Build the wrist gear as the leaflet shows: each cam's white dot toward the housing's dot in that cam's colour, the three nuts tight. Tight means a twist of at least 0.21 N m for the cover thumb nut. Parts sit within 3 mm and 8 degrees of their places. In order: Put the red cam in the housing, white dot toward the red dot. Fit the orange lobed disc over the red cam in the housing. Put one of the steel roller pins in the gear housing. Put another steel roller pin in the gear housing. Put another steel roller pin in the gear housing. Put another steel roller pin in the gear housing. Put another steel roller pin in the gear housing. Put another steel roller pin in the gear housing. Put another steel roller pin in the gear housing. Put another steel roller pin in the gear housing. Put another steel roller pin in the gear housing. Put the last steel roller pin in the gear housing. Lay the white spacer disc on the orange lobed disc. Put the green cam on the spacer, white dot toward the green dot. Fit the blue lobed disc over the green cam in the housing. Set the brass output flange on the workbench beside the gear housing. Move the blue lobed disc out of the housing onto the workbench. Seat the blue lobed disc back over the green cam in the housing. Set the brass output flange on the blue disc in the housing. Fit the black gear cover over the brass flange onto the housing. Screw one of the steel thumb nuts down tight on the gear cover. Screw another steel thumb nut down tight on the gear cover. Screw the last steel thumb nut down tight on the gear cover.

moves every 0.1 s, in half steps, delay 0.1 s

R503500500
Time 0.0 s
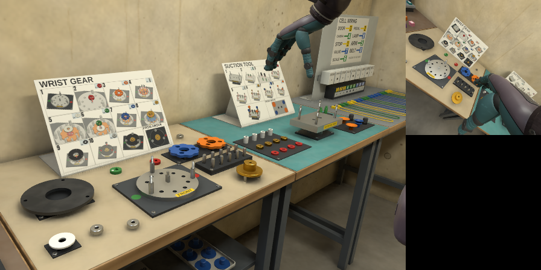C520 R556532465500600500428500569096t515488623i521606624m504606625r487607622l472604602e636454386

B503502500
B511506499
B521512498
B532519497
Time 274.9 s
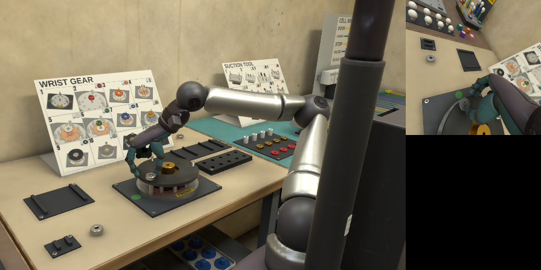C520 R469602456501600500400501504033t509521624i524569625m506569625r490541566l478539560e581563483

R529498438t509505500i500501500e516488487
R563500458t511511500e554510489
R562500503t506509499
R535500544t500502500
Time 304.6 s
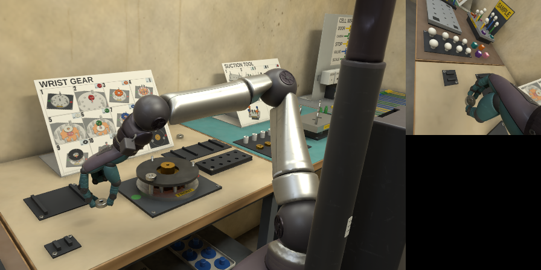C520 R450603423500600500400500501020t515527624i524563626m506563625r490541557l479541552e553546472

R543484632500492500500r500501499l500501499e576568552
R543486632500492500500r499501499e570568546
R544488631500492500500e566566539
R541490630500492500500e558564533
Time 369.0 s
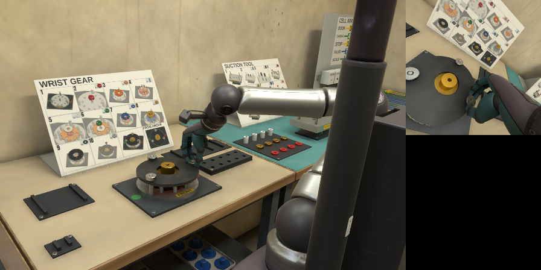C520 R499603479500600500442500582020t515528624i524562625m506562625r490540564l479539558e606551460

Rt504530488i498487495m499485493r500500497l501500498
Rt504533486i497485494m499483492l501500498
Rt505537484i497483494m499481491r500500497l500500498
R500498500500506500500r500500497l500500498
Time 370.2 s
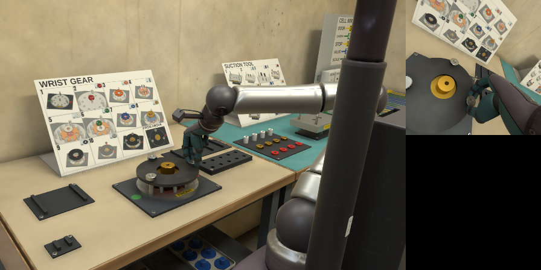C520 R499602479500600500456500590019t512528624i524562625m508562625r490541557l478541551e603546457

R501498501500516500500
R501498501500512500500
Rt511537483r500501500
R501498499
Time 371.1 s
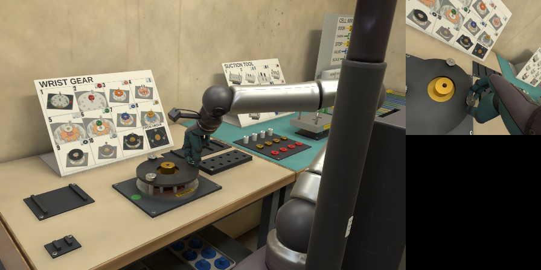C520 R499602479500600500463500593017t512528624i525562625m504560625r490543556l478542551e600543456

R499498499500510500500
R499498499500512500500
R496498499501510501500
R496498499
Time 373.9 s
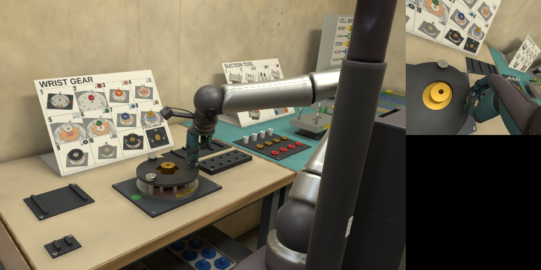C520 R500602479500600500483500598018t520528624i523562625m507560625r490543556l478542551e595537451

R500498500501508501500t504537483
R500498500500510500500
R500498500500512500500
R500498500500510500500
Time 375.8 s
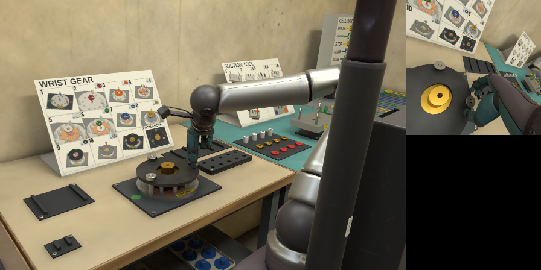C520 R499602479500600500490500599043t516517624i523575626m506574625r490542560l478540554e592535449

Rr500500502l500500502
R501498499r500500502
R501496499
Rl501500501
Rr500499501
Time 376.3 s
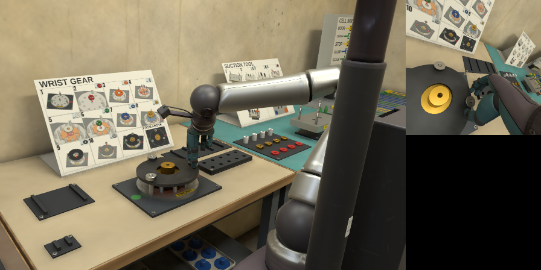C520 R499602479500600500490500599040t515519624i524574626m506574625r490541565l478540558e592535449

hold
Rl500499501
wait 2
R501482499
R504462496
R517444483e524510499
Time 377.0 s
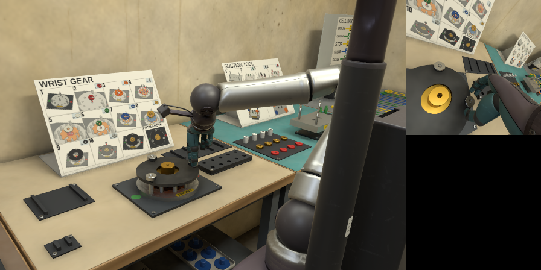C520 R499601479500600500490500599040t515519624i524574626m506574625r490540566l479539560e592535449

R531434466
R547434451
R553436442
R551444444
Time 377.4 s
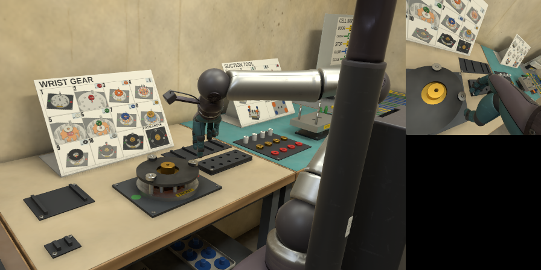C520 R504590474499600501490499599040t515519624i524574626m506574625r490540566l479539560e598537448

R543456452
R529472469499500499500
hold
hold
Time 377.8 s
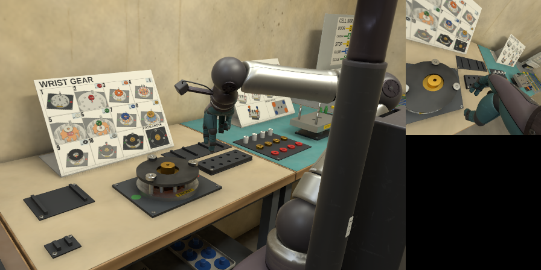C520 R511583467499600501490499599040t515519624i524574626m506574625r490540566l479539560e604540447

hold
hold
hold
hold
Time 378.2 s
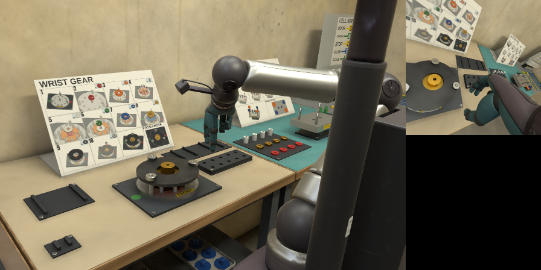C520 R511583466500600500490500599040t515519624i524574626m506574625r490540566l479539560e605540447

hold
hold
hold
hold
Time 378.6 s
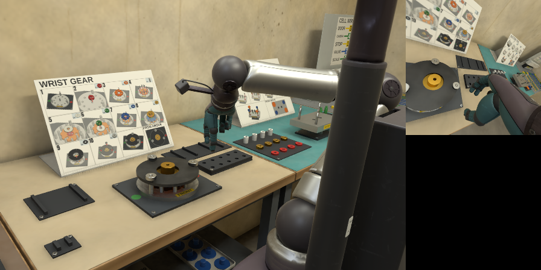C520 R511583466500600500490500599040t515519624i524574626m506574625r490540566l479539560e605540447

done
